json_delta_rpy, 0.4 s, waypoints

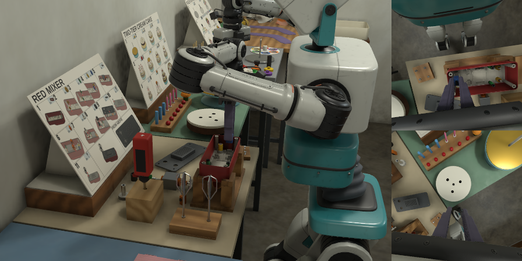R 351 -328 1047, 0 0 -100, -65 -76 0, 30. L 300 -18 961, -1 -1 -100, 0 100 -1, 13. Base. Camera 114 1247 1549, 20 -89 -41, -97 -23 1

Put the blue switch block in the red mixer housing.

{"right": {"position": {"x": 0.0, "y": -0.1, "z": 0.0}, "rotation": {"roll": 0.1, "pitch": 0.0, "yaw": -0.1}}, "left": {"position": {"x": -0.9, "y": -0.1, "z": -15.4}, "rotation": {"roll": 0.0, "pitch": 0.0, "yaw": -0.5}, "grip": 0.00}}
